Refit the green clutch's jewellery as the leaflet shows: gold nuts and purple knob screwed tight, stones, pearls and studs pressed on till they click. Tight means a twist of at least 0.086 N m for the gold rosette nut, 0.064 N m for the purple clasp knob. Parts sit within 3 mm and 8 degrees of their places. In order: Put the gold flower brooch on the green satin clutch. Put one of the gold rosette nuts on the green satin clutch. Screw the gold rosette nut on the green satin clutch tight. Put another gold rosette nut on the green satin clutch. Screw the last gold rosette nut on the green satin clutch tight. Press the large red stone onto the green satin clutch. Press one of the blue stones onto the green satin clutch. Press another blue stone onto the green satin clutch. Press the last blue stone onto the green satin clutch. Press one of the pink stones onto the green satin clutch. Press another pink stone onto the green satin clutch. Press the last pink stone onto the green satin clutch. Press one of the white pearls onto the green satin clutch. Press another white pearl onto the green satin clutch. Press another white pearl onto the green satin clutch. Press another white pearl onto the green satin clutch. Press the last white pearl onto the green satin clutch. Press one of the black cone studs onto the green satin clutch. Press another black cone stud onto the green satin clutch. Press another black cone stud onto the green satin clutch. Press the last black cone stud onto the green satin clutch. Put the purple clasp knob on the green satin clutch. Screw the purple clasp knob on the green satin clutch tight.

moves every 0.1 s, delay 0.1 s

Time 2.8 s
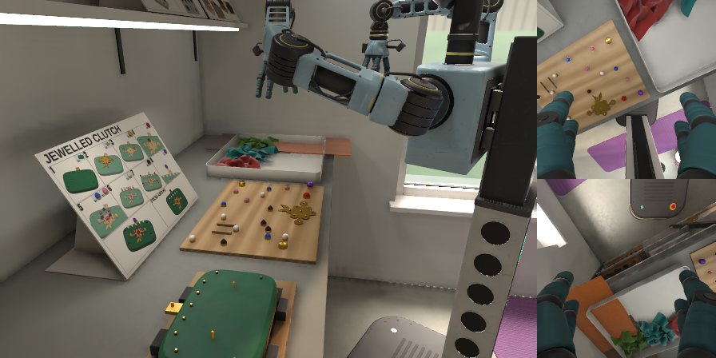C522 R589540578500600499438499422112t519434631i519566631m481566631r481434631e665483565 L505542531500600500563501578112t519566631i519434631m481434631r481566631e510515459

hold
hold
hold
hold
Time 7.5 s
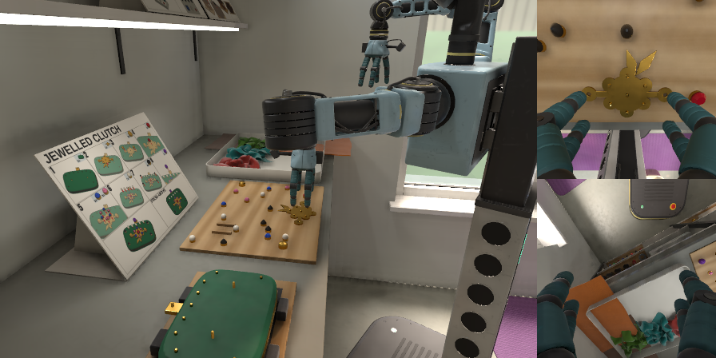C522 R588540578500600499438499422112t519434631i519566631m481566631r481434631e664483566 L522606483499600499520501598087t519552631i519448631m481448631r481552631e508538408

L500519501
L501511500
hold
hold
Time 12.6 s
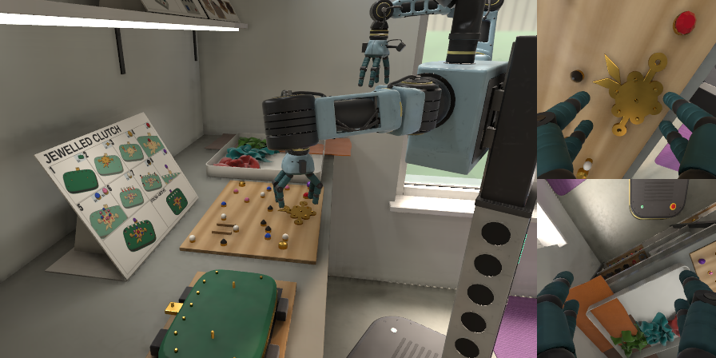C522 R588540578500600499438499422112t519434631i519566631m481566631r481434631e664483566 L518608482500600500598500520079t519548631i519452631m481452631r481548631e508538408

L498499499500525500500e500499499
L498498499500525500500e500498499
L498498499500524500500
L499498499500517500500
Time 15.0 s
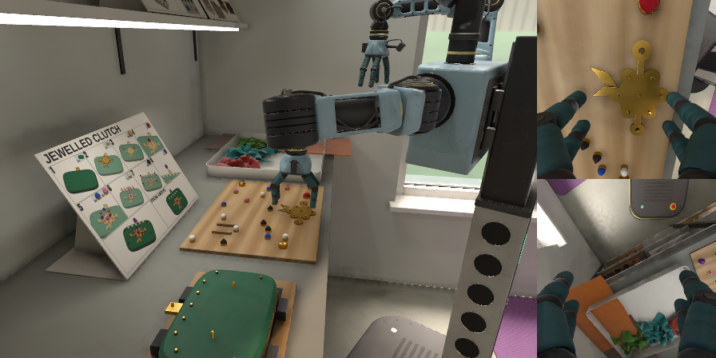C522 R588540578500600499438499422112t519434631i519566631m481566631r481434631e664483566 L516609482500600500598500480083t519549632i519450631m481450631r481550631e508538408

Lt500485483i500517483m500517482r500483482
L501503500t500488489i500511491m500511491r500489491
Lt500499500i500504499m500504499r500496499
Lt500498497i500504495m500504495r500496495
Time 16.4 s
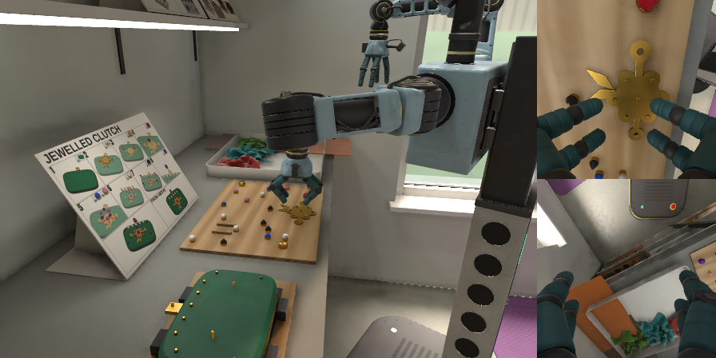C522 R588540578500600499438499422112t519434631i519566631m481566631r481434631e664483566 L517611482500600500598500480044t519530615i519470614m481470614r481530614e508539408

L510508500
L508509500
L506509500
L503510500
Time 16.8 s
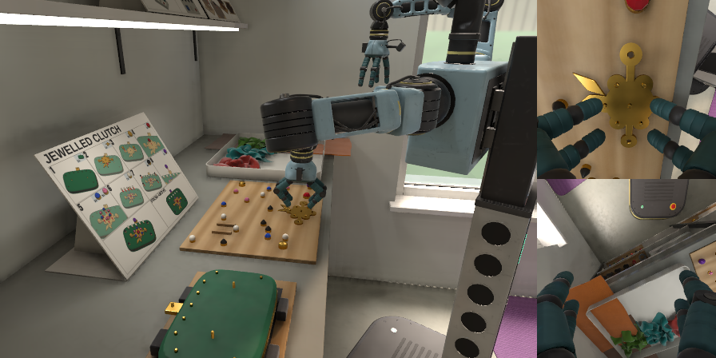C522 R588540578500600499438499422112t519434631i519566631m481566631r481434631e664483566 L520614482500600500598500480044t519530615i519470614m481470614r481530614e508540409

L501509500
L501507500
hold
hold
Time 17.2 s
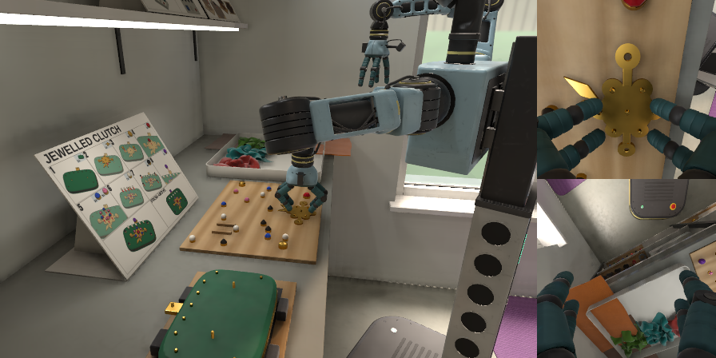C522 R588540578500600499438499422112t519434631i519566631m481566631r481434631e664483566 L521617483500600500598500480044t519530615i519470614m481470614r481530614e507541410

hold
L501501500
L501502501
L501504501
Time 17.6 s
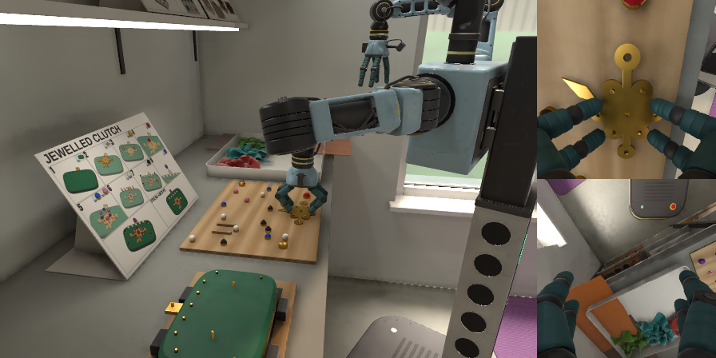C522 R588540578500600499438499422112t519434631i519566631m481566631r481434631e664483566 L521618483500600500598500480044t519530615i519470614m481470614r481530614e507541410

L501504500
L500504499
L500503499
L500503499
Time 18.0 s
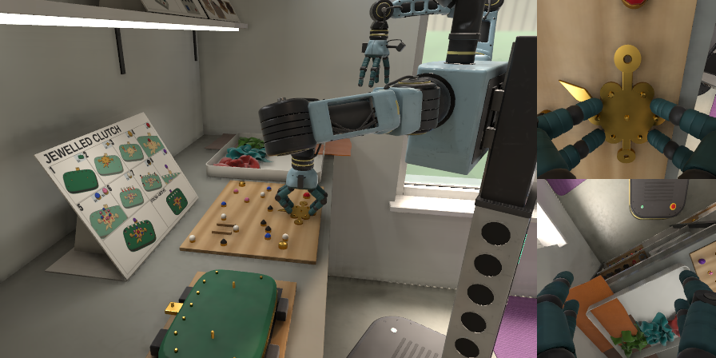C522 R588540578500600499438499422112t519434631i519566631m481566631r481434631e664483566 L521619483500600500598500480044t519530615i519470614m481470614r481530614e507542411

L501504500
hold
hold
hold
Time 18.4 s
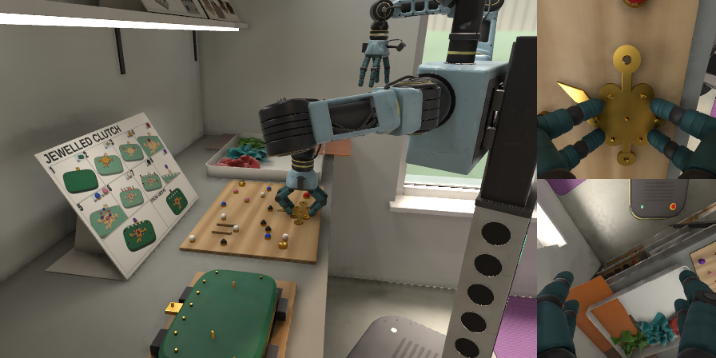C522 R589540578500600499438499422112t519434631i519566631m481566631r481434631e664483566 L521620483500600501598500480043t519530615i519471613m481470614r481530614e507542411

Li500498501
hold
Lt500501499
Lt500492495i500508496m500509495r500491495
L500502499t500491495i500509496
Lt500492496m500509496r500492496
Lt500499499i500503499m500503499r500497499
Lt500495498i500508497m500508497r500492497
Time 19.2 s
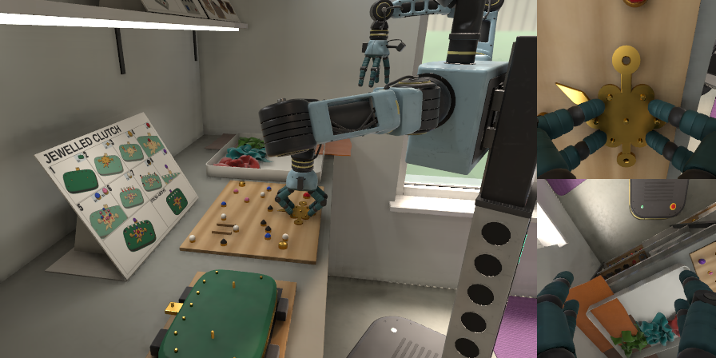C522 R589540578500600499438499422112t519434631i519566631m481566631r481434631e664483566 L521620483500600501598500480039t519527612i519472612m481472612r481528612e507542411

Lt500491496i500513494m500514494r500487494
Li500514494r500486494
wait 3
L501500499
L501499499
L501497499
L501495499
L501493499
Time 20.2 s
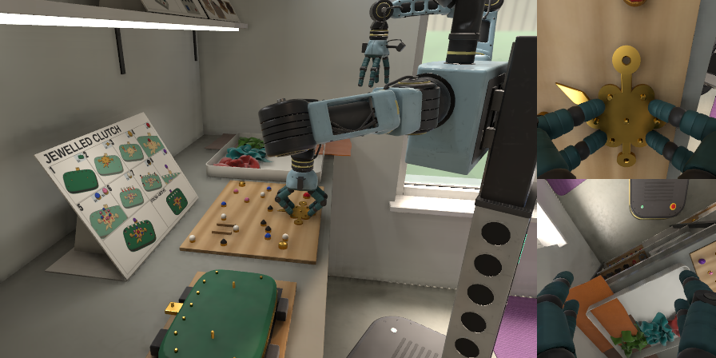C522 R588540578500600499438499422112t519434631i519566631m481566631r481434631e664483566 L521620483500600500598500480039t519528612i519472612m481472612r481528612e507542411

L501492500
L501491500
L501491500
L500493500
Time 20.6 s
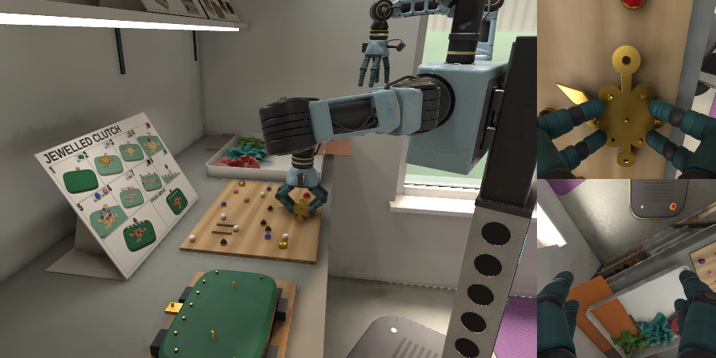C522 R588540578500600499438499422112t519434631i519566631m481566631r481434631e664483566 L521617483500600500598500480039t519528612i519472612m481472612r481528612e507541411

hold
hold
hold
L501497499
L501494499
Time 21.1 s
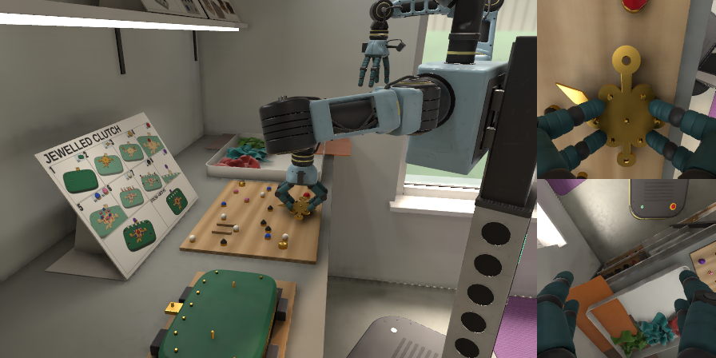C522 R588540578500600499438499422112t519434631i519566631m481566631r481434631e664483566 L521616483500600500598500480039t519528612i519472612m481472612r481528612e507541410

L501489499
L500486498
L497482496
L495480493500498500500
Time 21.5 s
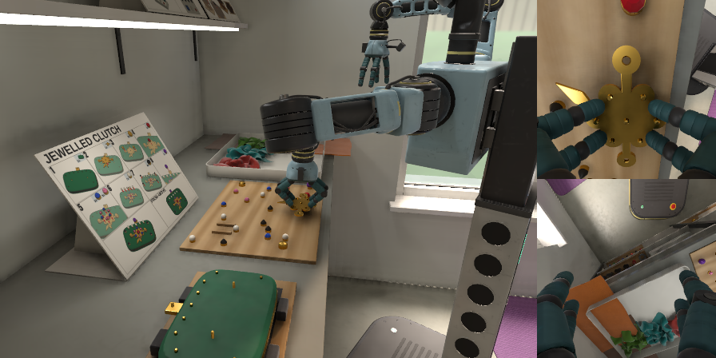C522 R588540578500600499438499422112t519434631i519566631m481566631r481434631e664483566 L521613483500600500598500480039t519528612i519472612m481472612r481528612e508540410

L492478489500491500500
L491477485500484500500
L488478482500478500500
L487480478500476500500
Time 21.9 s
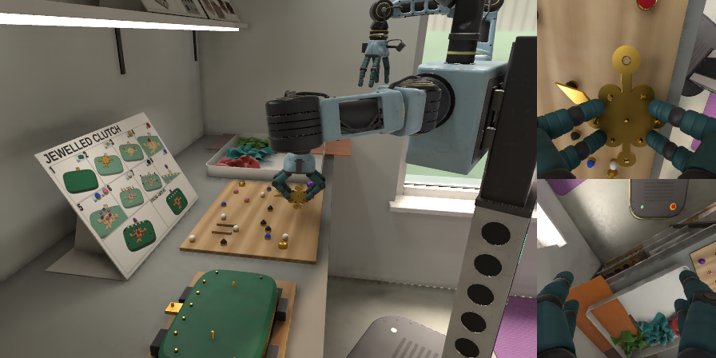C522 R588540578500600499438499422112t519434631i519566631m481566631r481434631e664483566 L518606479500600501600500491039t519528612i519472612m481472612r481528612e510538405

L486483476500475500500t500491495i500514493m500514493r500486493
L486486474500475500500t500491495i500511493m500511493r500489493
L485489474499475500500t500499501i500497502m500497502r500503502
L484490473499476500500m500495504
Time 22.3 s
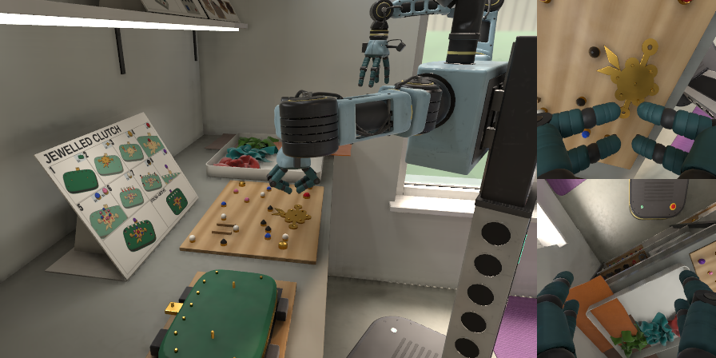C522 R588540578500600499438499422112t519434631i519566631m481566631r481434631e664483566 L513600471500600501598500519011t519516607i519488605m481488604r481512604e515537396

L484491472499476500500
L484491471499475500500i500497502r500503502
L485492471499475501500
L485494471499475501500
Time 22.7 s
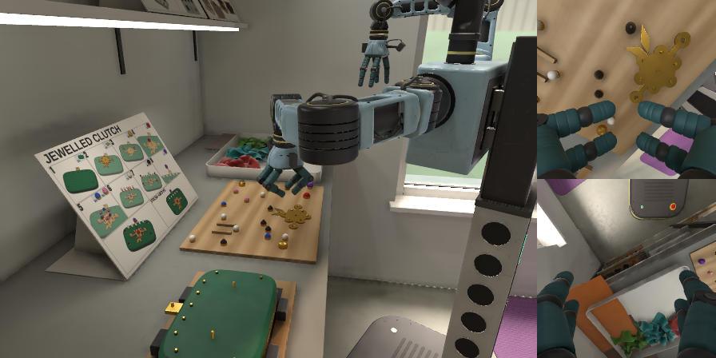C522 R588540578500600499438499422112t519434631i519566631m481566631r481434631e664483566 L508598463500600501589499545019t519518609i519482609m481482609r481518609e522537388

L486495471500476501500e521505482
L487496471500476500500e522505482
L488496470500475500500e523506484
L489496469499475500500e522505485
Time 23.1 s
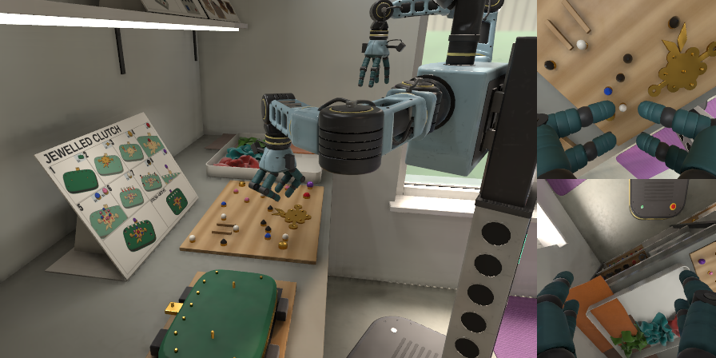C522 R588540578500600499438499422112t519434631i519566631m481566631r481434631e664484566 L503596453499600501574500568019t519518609i519482609m481482609r481518609e529538382

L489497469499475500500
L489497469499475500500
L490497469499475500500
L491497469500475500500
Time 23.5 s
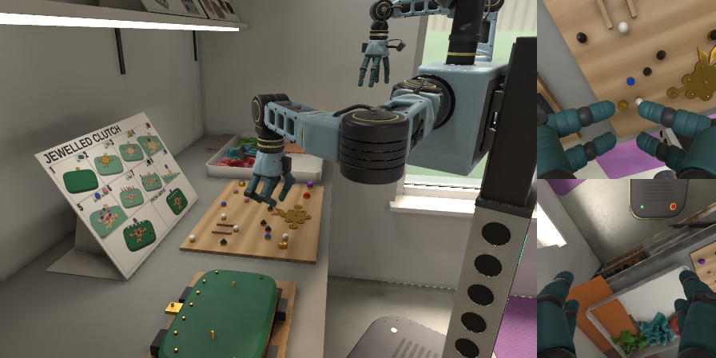C522 R588540577500600499438499422112t519434631i519566631m481566631r481434631e664483566 L499595443500600500552500586019t519518609i519482609m481482609r481518609e536540377

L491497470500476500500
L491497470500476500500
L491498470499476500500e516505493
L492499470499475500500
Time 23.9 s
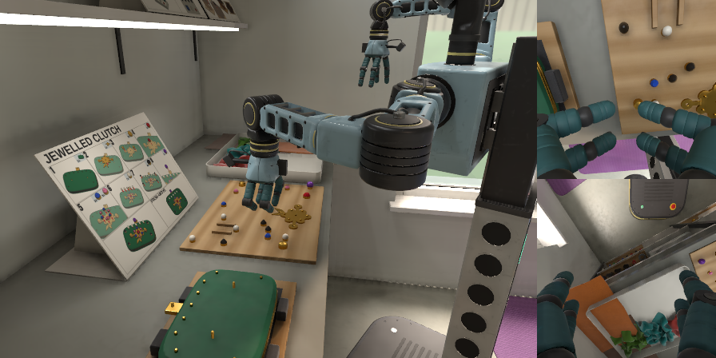C522 R588540577500600499438499422112t519434631i519566631m481566631r481434631e664483566 L496594433500600501526499596019t519518609i519482609m481482609r481518609e543540373

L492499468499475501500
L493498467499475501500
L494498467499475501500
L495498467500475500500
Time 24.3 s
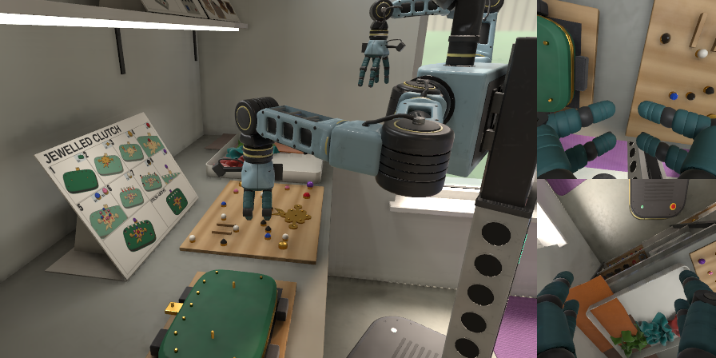C522 R588540577500600499438499422112t519434631i519566631m481566631r481434631e664484566 L493594423499600500498500600019t519518609i519482609m481482609r481518609e548542371

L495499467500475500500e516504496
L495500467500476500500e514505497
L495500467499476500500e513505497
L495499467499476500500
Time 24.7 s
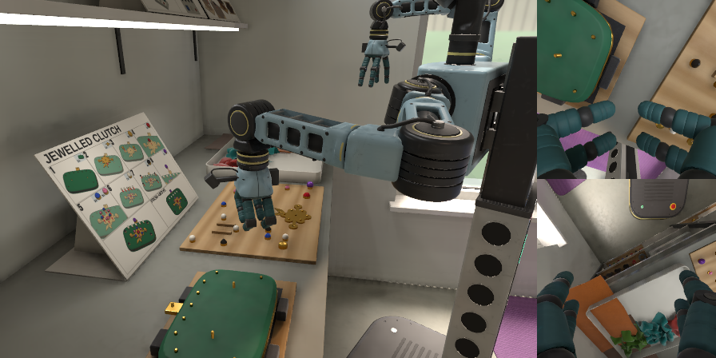C522 R588540577500600499438499422112t519434631i519566631m481566631r481434631e664483566 L491594412500600500471500596019t519518609i519482609m481482609r481518609e554542370

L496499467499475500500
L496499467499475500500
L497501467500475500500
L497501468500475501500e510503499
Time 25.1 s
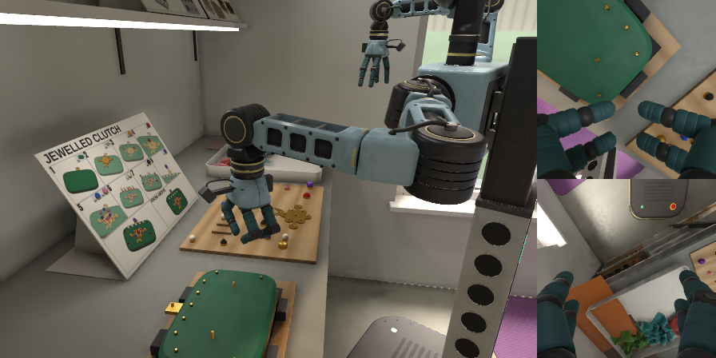C522 R588540577500600499438499422112t519434631i519566631m481566631r481434631e664484566 L489594402500600500446500584019t519518609i519482609m481482609r481518609e558543369

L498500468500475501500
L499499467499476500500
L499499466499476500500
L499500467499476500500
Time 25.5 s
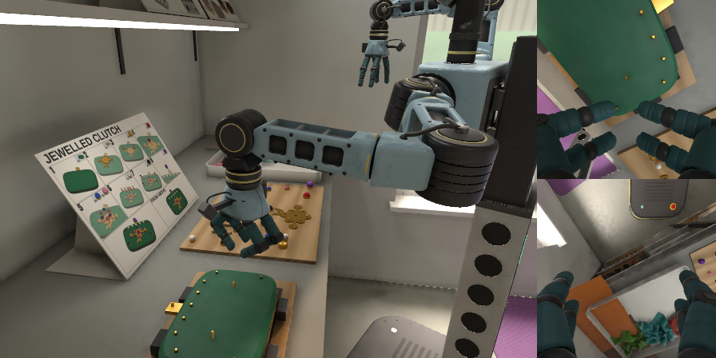C522 R588540577500600499438499422112t519434631i519566631m481566631r481434631e664483566 L488594391500600500425500566019t519518609i519482609m481482609r481518609e561544368

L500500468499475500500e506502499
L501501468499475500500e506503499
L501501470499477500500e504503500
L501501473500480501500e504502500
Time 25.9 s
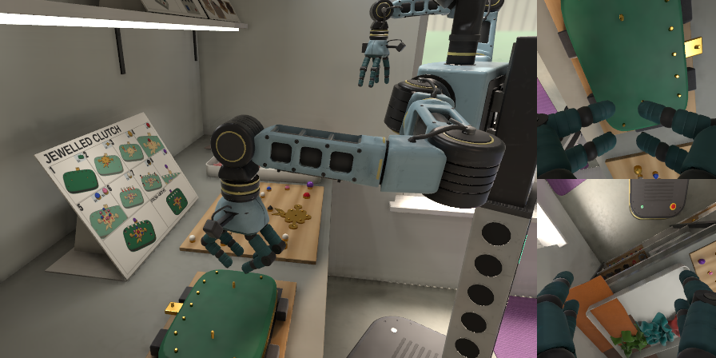C522 R588540577500600499438499422112t519434631i519566631m481566631r481434631e664483566 L488595380500600500409501542019t519518609i519482609m481482609r481518609e563544368

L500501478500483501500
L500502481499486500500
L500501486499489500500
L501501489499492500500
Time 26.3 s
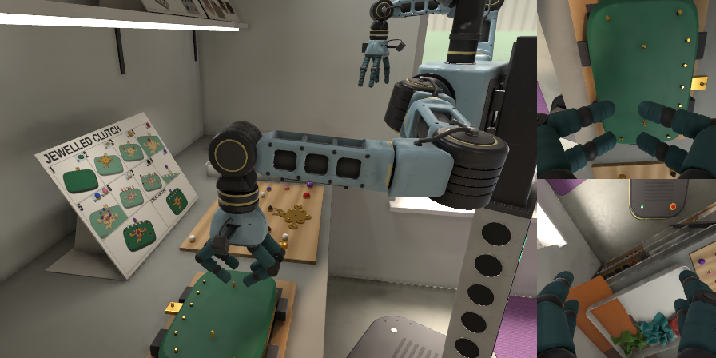C522 R588540577500600499438499422112t519434631i519566631m481566631r481434631e664483566 L488595373500600500403500524019t519518609i519482609m481482609r481518609e564544368

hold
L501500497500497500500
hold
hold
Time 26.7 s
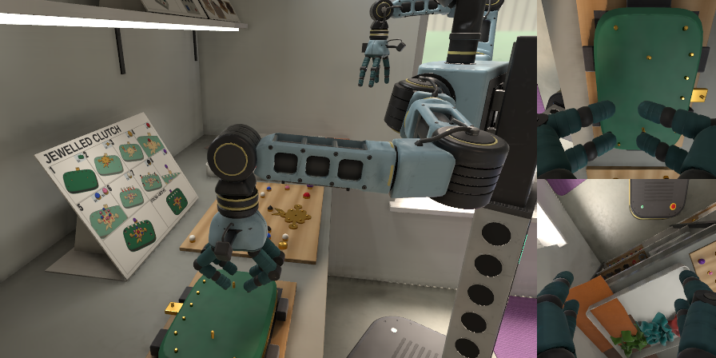C522 R588540577500600499438499422112t519434631i519566631m481566631r481434631e664483566 L488596371500600499402500518019t519518609i519482609m481482609r481518609e564544368

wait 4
L501499501
hold
hold
L501498504500503500500t500510503i500490503m500490503r500509503
L502498508500506500500t500513505i500488505m500487505r500512505
L502498513500510501500
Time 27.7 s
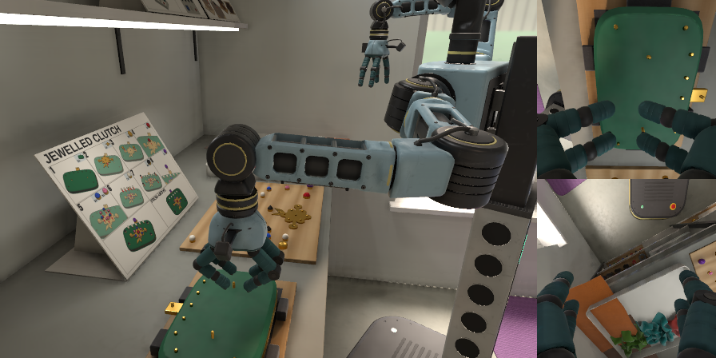C522 R588540577500600499438499422112t519434631i519566631m481566631r481434631e664483566 L488596371501600500402501518023t519520610i519481610m481481610r481519610e564544368

L502498517500514501500i500494503
L502498522500518500500t500501501m500498501r500503501e499502500
L503497526500522500500
L503498530500524500500
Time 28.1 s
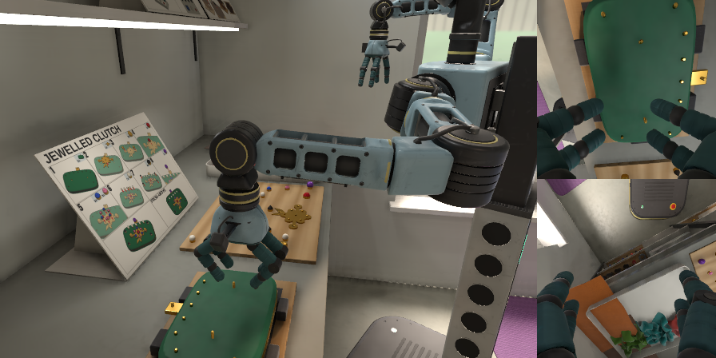C522 R588540577500600499438499422112t519434631i519566631m481566631r481434631e664483566 L488595376500600499405500532043t519530614i519470614m481470614r481529614e564544368

L503498531500525500500
L504498532500525500500
L505497531501525500500e496501501
L505497531501525500500e495502501
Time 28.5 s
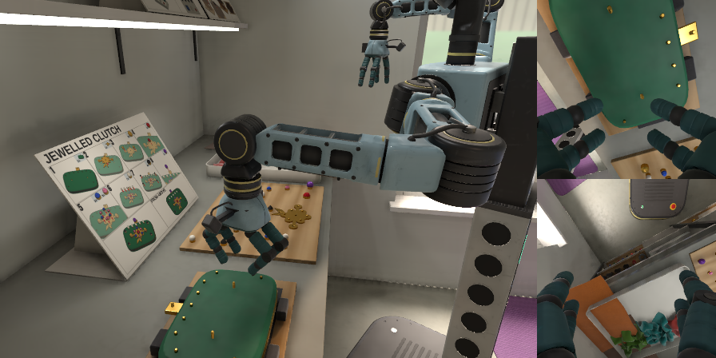C522 R588540577500600499438499422112t519434631i519566631m481566631r481434631e664483566 L489595385500600499417501556044t519530614i519470614m481470614r481530614e563543368

L505498530501525500500e494502501
L505499531500525500500
L505499531500525500500
L505499531500525500500
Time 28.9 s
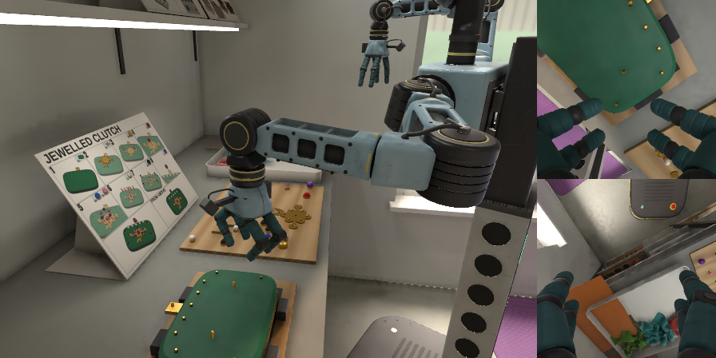C522 R588540577500600499438499422112t519434631i519566631m481566631r481434631e664483566 L490594395499600499436500577044t519530614i519470614m481470614r481530614e561544368

L506500530501525500500
L507500530501525500500
L507501531501525500500e491501502
L508501532500525500500e488501503
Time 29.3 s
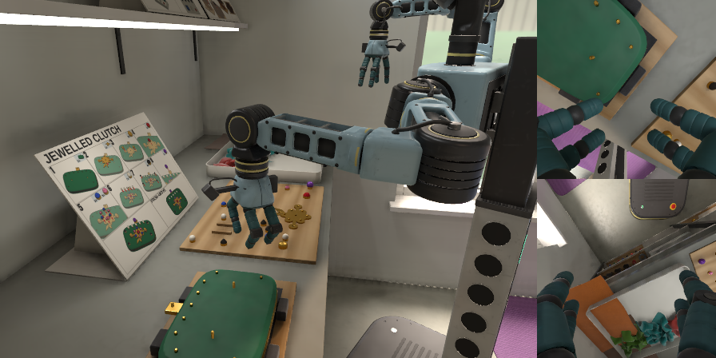C522 R588540577500600499438499422112t519434631i519566631m481566631r481434631e664484566 L491594405499600499461500592044t519530614i519470614m481470614r481530614e558543369

L508500532500525500500e487501503
L508500530500525500500
L508500529501525499500
L509500529501525500500
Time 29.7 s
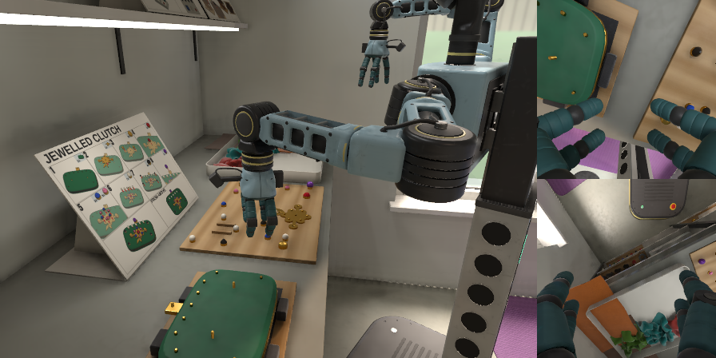C522 R588540577500600499438499422112t519434631i519566631m481566631r481434631e664484566 L493595416499600499488501599044t519530614i519470614m481470614r481530614e554543370

L509500530501525500500
L510501530500525500500
L509501530500525500500
L509502529500525500500
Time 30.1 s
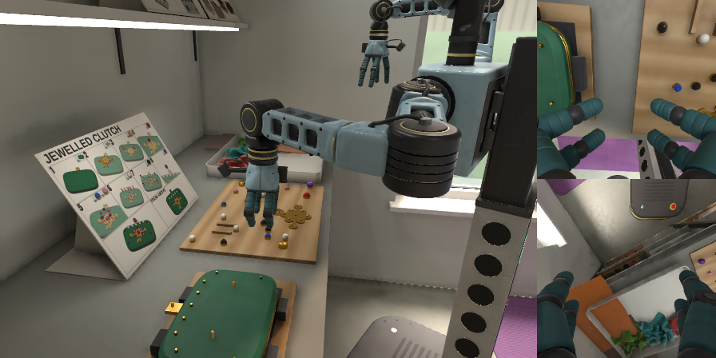C522 R588540577500600499438499422112t519434631i519566631m481566631r481434631e664484566 L496595425499600500516501599044t519530614i519470614m481470614r481530614e550542371

L509502529501525500500
L510502529501525500500
L510503529501525500500
L510503530500525500500
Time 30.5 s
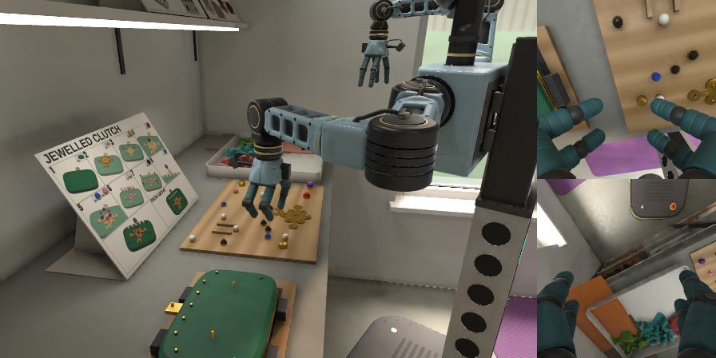C522 R588540577500600499438499422112t519434631i519566631m481566631r481434631e664484566 L499596435499600500543501590044t519530614i519470614m481470614r481530614e544540373

L510503530500525500500
L511502529500525500500
L512502529501525500500
L512503529501525500500
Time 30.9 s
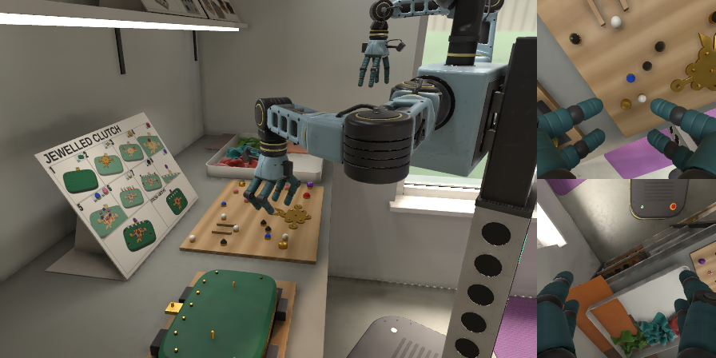C522 R588540578500600499438499422112t519434631i519566631m481566631r481434631e664484566 L501597444499600500567501574044t519530614i519470614m481470614r481530614e536539377

L511504529501525500500
L511505528500526500500
L511506527500526499500
L512506527500525499500
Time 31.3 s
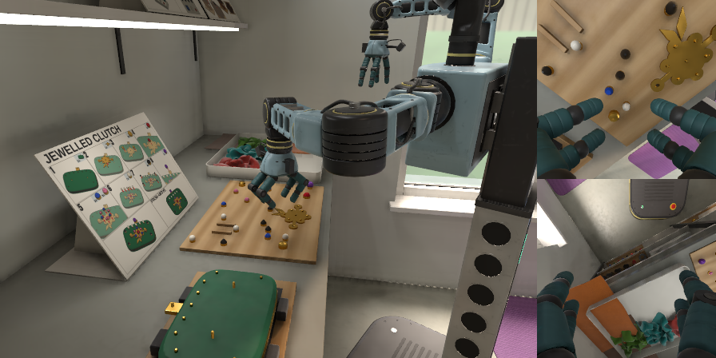C522 R588540577500600499438499422112t519434631i519566631m481566631r481434631e664484566 L505598454499600500585501553044t519530614i519470614m481470614r481530614e529539382

L513507527501525500500
L514507527501525500500e479497521
L514508526501525500500e480497522
L514510526501525500500e479497523
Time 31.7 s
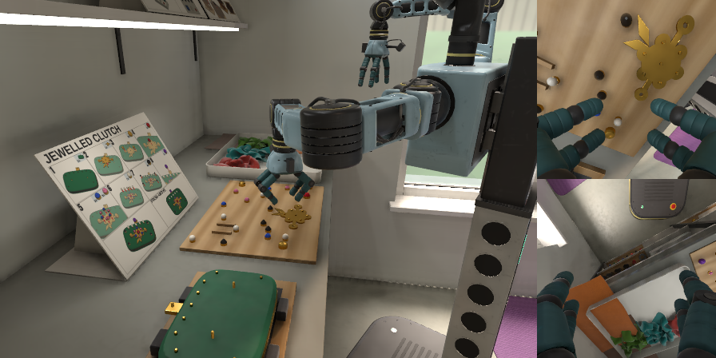C522 R588540578500600499438499422112t519434631i519566631m481566631r481434631e664484566 L508601463500600500596500526044t519530614i519470614m481470614r481530614e522538388

L514512524501525500500e481499523
L513515523501525500500e482500523
L513517520500524500500
L513520517500518500500
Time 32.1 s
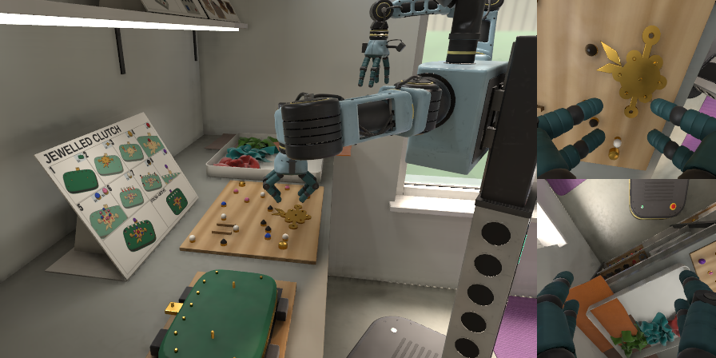C522 R588540578500600499438499422112t519434631i519566631m481566631r481434631e664483566 L513605471500600500600500498044t519530614i519470614m481470614r481530614e516538396

L513522514
L511523510501504500500
L508521506
L505517503
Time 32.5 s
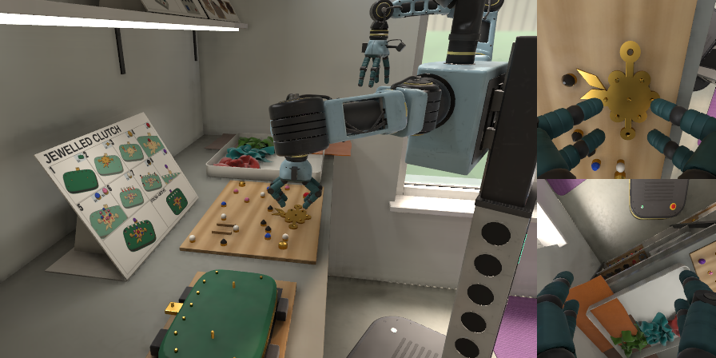C522 R588540578500600499438499422112t519434631i519566631m481566631r481434631e664483566 L516612476500600500598500483044t519530614i519470614m481470614r481530614e511539402

L502513501
L501508500
hold
hold
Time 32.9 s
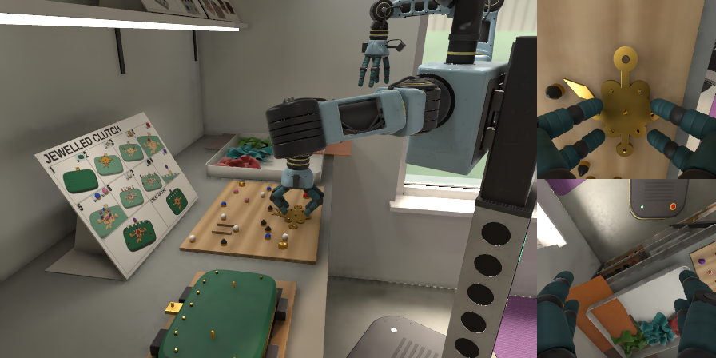C522 R588540578500600499438499422112t519434631i519566631m481566631r481434631e664483566 L517617477500600501598500482044t519530614i519470614m481470614r481530614e510541404

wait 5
L501500499
hold
hold
L500501500
L499503500
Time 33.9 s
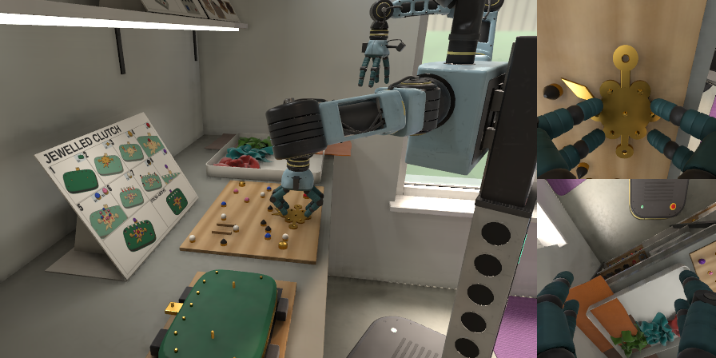C522 R588540578500600499438499422112t519434631i519566631m481566631r481434631e664483566 L517617477500600501598500482044t519530614i519470614m481470614r481530614e511541404

L499504500
L499504500
L500504500
L500504500
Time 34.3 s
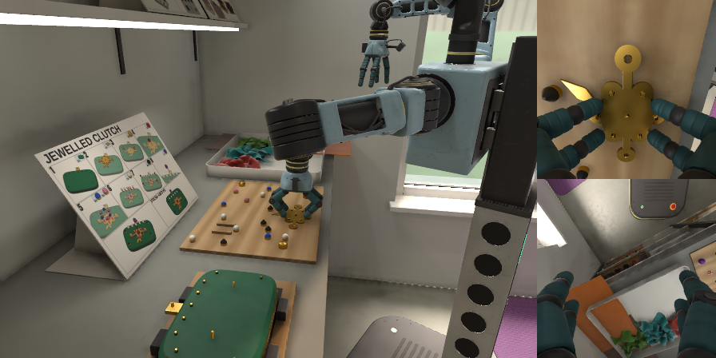C522 R588540578500600499438499422112t519434631i519566631m481566631r481434631e664483566 L517619477500600501598500482044t519530614i519470614m481470614r481530614e510541404

L501504500
L500504500
L500504500
hold
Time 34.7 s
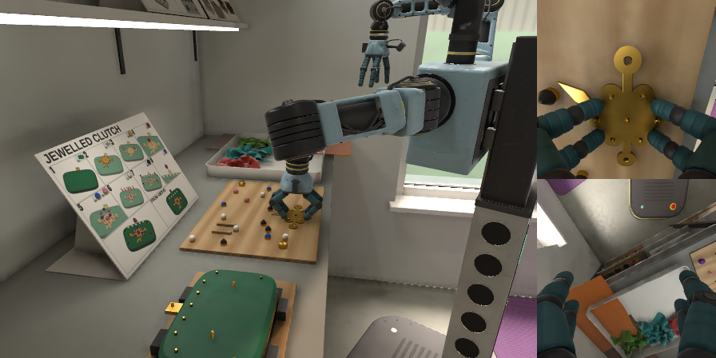C522 R589540578499600499438499422112t519434631i519566631m481566631r481434631e664483566 L517620477500600501598500482043t519530614i519471614m481470614r481530614e510541404

Li500498501
Li500497501
Lr500501501
hold
Li500508496r500491495
hold
Li500508496
Lt500498499i500501499m500502499r500498499
Lt500496498i500504498m500506498r500495498
Lt500495498i500507497m500508497r500492497
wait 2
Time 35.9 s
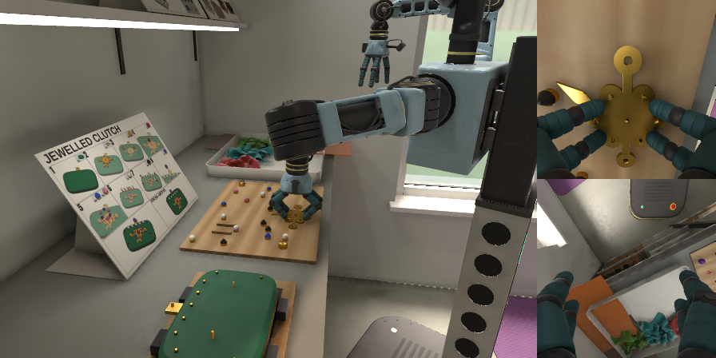C522 R589540578500600499438499422112t519434631i519566631m481566631r481434631e664483566 L517620477500600501598500482039t519528613i519473612m481472613r481528612e510542405

L501501499
L502501499
L503501499
L505501499
L506502499500499500500
L507502499500497500500
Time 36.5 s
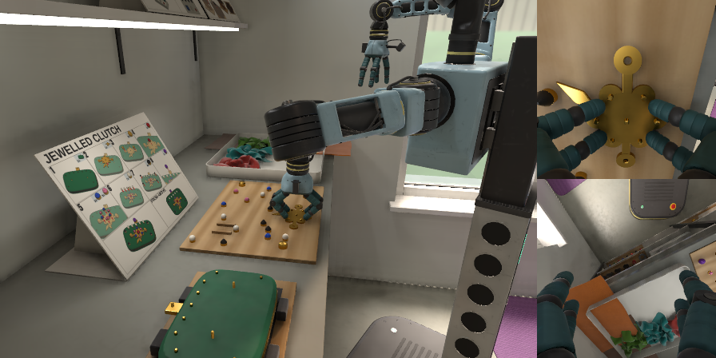C522 R588540578500600499438499422112t519434631i519566631m481566631r481434631e664483566 L518620477500600501598500482039t519528613i519473612m481472613r481528612e510542405

L508502499500491500500
L509502500500485500500
L509502500500481500500
L508502501500480500500
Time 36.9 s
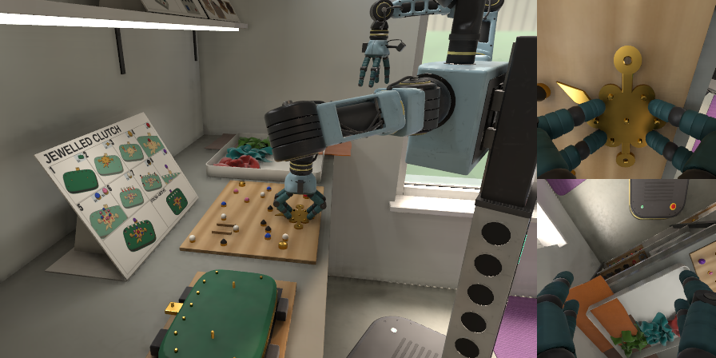C522 R589540578500600499438499422112t519434631i519566631m481566631r481434631e664483566 L520620477500600501600500493039t519528613i519473612m481472613r481528612e510542405

L508501501500479500500
L508501501500479500500e498500504
L508501501500478500500e498500504
L508501501500479500500e498500504
